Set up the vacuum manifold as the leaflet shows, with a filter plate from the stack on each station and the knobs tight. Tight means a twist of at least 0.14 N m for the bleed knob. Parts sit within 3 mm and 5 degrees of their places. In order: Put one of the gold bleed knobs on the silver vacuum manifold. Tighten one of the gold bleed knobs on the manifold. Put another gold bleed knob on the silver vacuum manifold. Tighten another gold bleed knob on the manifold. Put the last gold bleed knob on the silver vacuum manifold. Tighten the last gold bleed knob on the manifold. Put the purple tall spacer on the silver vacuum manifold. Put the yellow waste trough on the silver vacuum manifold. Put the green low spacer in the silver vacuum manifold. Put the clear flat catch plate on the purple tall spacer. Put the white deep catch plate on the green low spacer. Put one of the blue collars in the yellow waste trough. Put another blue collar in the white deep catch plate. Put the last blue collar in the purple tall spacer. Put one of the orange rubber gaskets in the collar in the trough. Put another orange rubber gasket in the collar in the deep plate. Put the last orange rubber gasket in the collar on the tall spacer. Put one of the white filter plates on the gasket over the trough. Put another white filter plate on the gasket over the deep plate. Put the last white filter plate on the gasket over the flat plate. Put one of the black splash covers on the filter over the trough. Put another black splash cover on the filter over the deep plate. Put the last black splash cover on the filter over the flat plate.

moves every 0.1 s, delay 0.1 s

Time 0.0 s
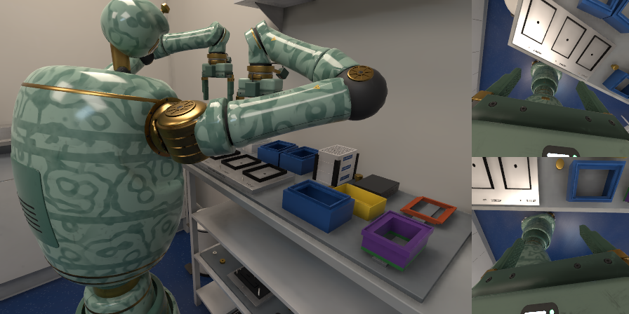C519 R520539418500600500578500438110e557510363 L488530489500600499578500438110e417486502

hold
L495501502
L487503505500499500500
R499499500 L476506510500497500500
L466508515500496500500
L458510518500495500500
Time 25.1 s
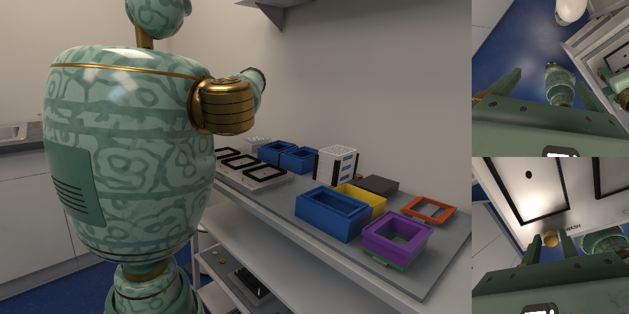C519 R468588505500600501560501420036e517511455 L417549523500600500597500474110e349505502

R500500500500445499500
R500500499500445499500
R500500499500446499500
R499500499500445499500
R499500500499446499500
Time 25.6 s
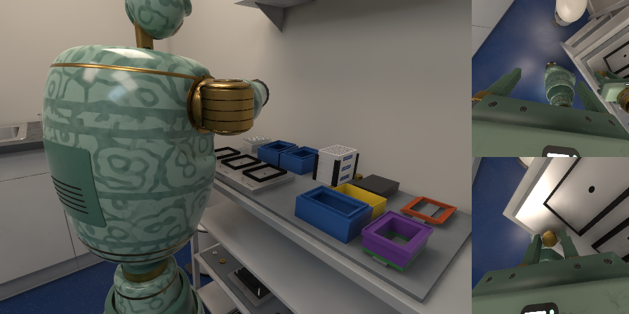C519 R469588505500600502599500512036e520520455 L417549523500600500597500474110e349505502

R500500500499446499500
R499500499500445499500
R500499499500445499500
R500499499500446499500
R500500499500445499500
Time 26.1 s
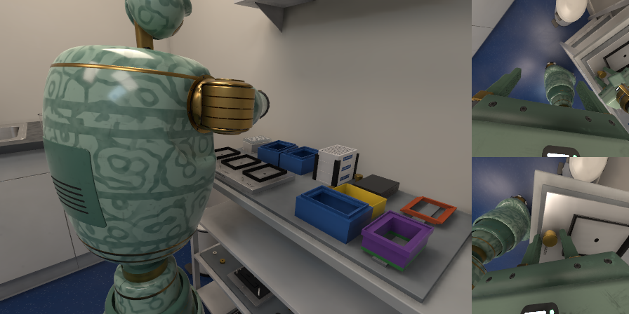C519 R469588505500600501540499592036e520528454 L417549523500600500597500474110e349505502

R500500499499445499500
R500500500500445499500
R499500500500445499500
R500500499500446499500
R500500499500445499500
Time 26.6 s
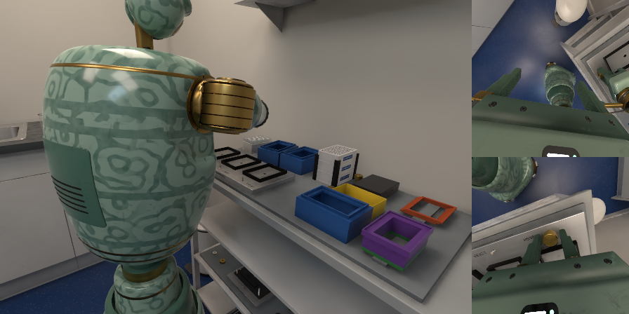C519 R469588505500600501440499580036e519534453 L417549523500600500597500474110e349505502

R499500499500445499500
R499499500500445499500
R500500500499445499500
R500500499499446499500
R500500499500445500500
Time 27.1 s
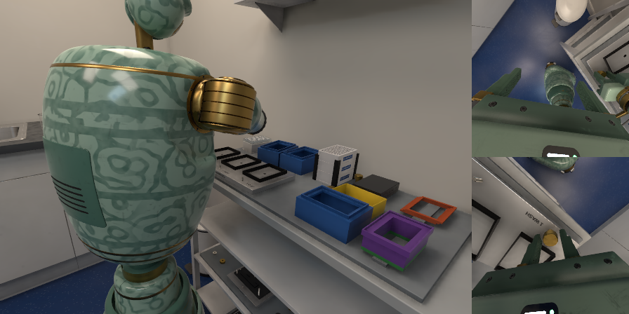C519 R469588505500600501401500488036e518540452 L417549523500600500597500474110e349505502

R500499499500445500500
R500500499500446499500
R499500500500444499500
R500499500499449499500
R500500499499469500500
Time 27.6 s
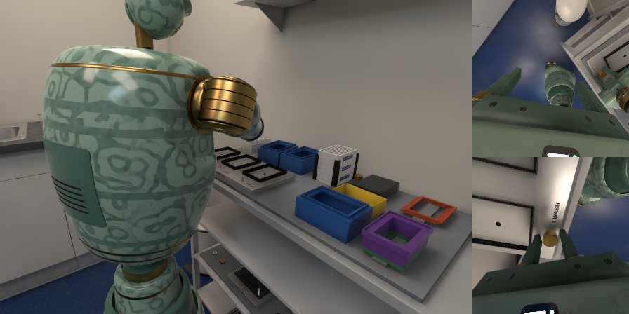C519 R468588505500600502461501408036e516545451 L417549523500600500597500474110e349505502

R500500499500489500500
hold
hold
R499499500500500500495
hold
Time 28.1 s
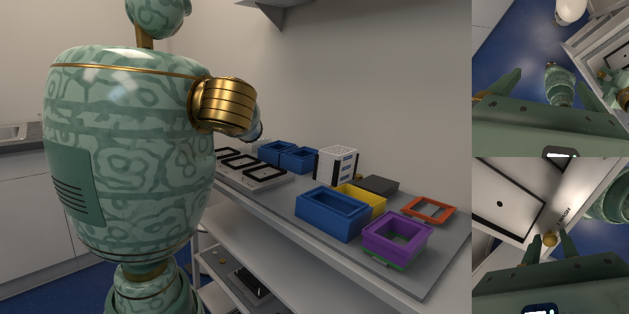C519 R469588505500600501488501401036e515546451 L417549523500600500597500474110e349505502

hold
R500500500
R500500500500501500482
hold
R500499500500500500500
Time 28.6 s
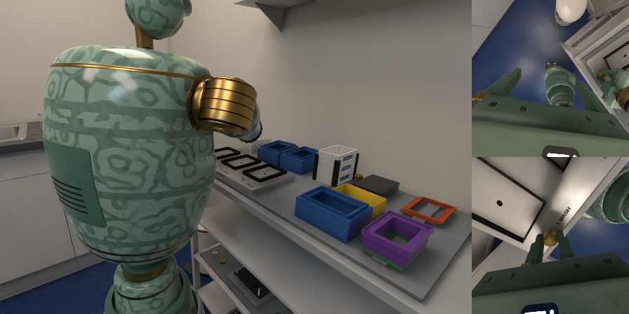C519 R468588505500600501488501401026e515546451 L417549523500600500597500474110e349505502

hold
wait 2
Re506490502
Re509484503
R501499500
hold
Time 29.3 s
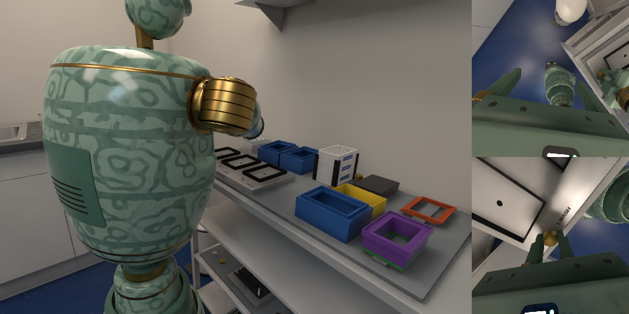C519 R468588505500600501488501401026e517543452 L418549523500600500597500474110e349505502

hold
hold
R500499500501523500500
R500499500501547500500
R501499500501555501500
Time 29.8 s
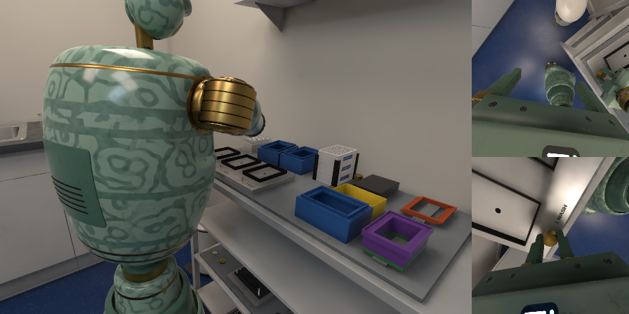C519 R468588505500600501464501407026e517542452 L417549523500600500597500474110e349505502

R501499500501554501500
R501499500501555500500e504486503
R500499500501555500500
R500499500501555501500
R500499500501554501500
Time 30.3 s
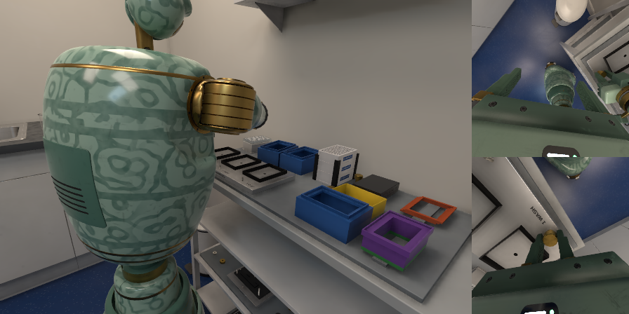C519 R468588505500600501401500484026e519535453 L417549523500600500597500474110e349505502

R500499500501554501500
R500499500501555501500
R500499501501555501500
R500499501501555502500
R500499501502555501500e501485501
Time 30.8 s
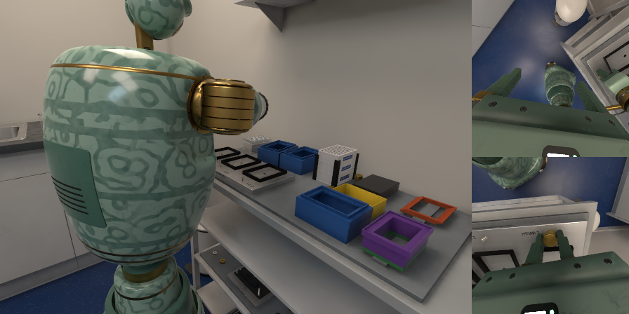C519 R469588505501600500437500577026e519529454 L417549523500600500597500474110e349505503

R500499501502555501500
R500499501502555501500
R500499501502555501500
R500499502502554500500
R500499502502555500500e497482501
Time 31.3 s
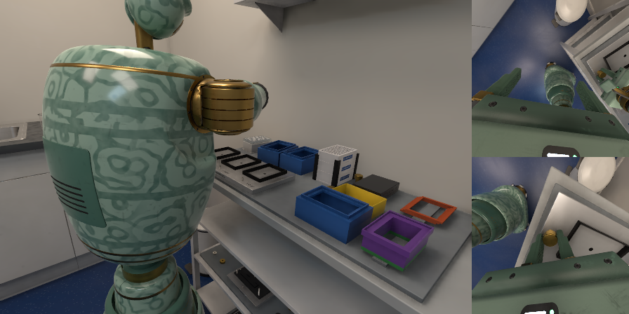C519 R468588505500600500535501594026e519522455 L418549523500600500597500474110e349505502

R500499502503555500500
R500499502502555500500
R500499502502555500500
R500499502502555500500
R501499503502554500500
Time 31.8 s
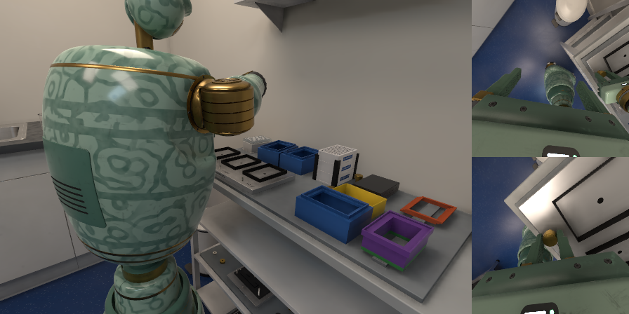C519 R468588504499600500599501516026e517513455 L417549523500600500597500474110e349505502

R501499503501555500500e495490500
R501499503501554500500e499499500
R501499503502555500500
R501499503502555500500e500497499
R501499502502556501500
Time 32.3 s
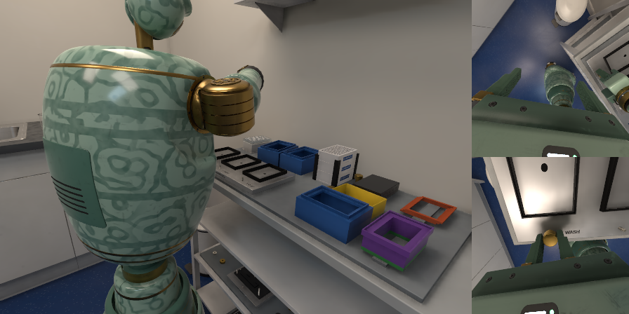C519 R468588504500600500564500423026e515509455 L417549523500600500597500474110e349505502

R501499502502555501500
R501499502502550500500
R501499502502531500500
R501499502502511500500
hold
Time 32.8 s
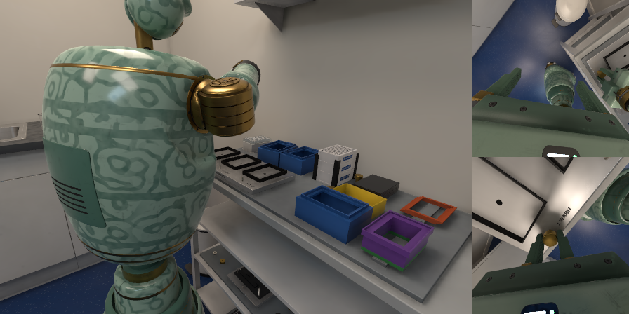C519 R468588504500600500488500401026e512505455 L417549523500600500597500474110e349505503

hold
R500500500500500500500
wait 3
R500500500500500500500
hold
hold
